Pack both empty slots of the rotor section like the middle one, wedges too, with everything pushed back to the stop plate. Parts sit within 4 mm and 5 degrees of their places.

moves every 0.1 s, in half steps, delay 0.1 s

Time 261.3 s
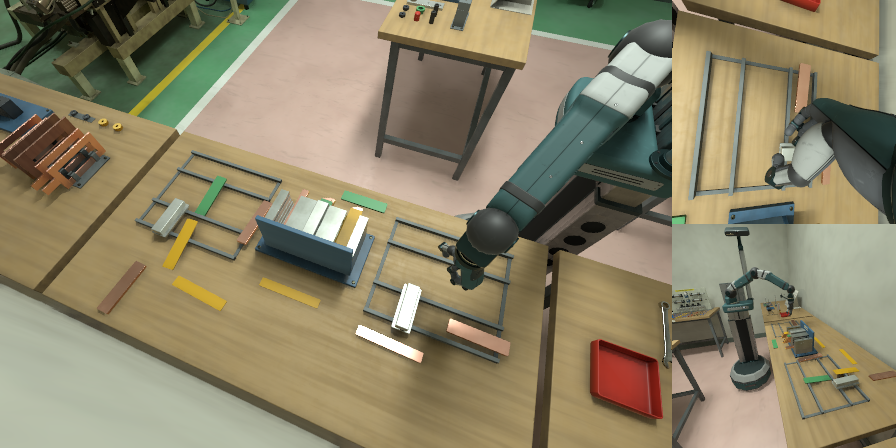C561 R569676318471579554545561434021t517522607i517572608m506544574e627579362

R530496488507464489500
R528496489506464487500
R526498489506466487500
R516498492504478492500
hold
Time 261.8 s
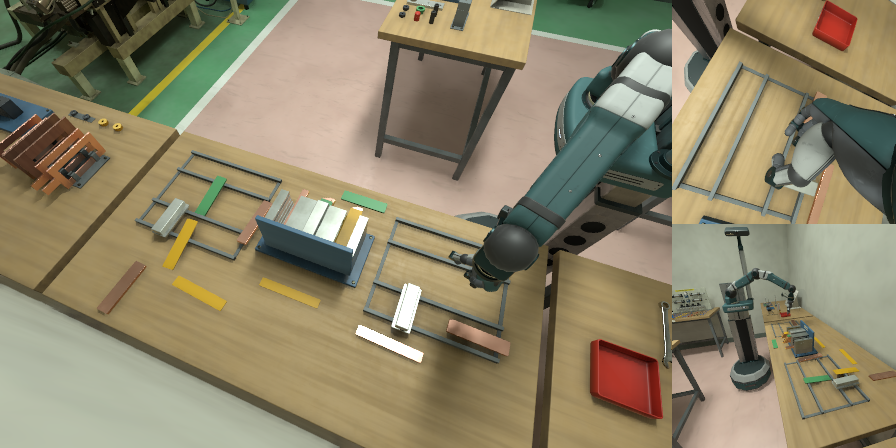C561 R575675315462580547569558456021t517522607i517572608m506544574e629581358

hold
hold
hold
R501500502
R504500501501496497500
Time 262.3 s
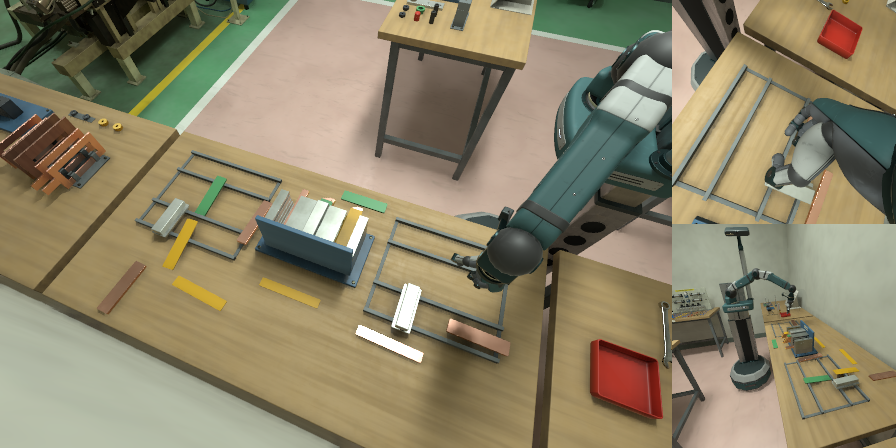C561 R576675314462580547571558459021t517522607i517572608m506544574e630581358

R509498497503486495500
R511498494503484495500
R508498497
hold
hold
